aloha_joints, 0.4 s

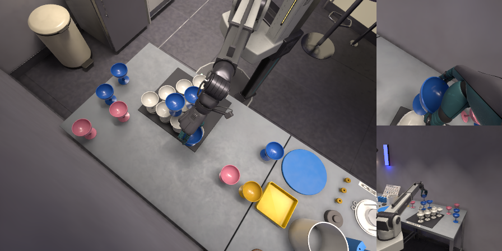R joints -37 105 211 -15 -70 26, 692 444 244, 1 2 -100, 98 21 1, 81, tips 15 -1 122, 24 97 121, 6 94 123, -8 28 66, -17 31 57. Torso joints 630. Base. Camera 859 621 981, -22 -27 -94, -85 52 5
[-0.642, 1.824, 0.211, -0.263, -1.217, 0.454, 0.87, 0.015, -0.001, 0.122, 0.024, 0.097, 0.121, 0.006, 0.094, 0.123, -0.008, 0.028, 0.066, -0.017, 0.031, 0.057, 0.630, 0.000, 0.000, 0.000]

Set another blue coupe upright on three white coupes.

[-0.600, 1.851, 0.133, -0.278, -1.258, 0.485, 0.71, 0.015, 0.011, 0.122, 0.023, 0.092, 0.122, 0.006, 0.088, 0.123, -0.008, 0.029, 0.064, -0.016, 0.031, 0.057, 0.630, 0.000, 0.000, 0.000]
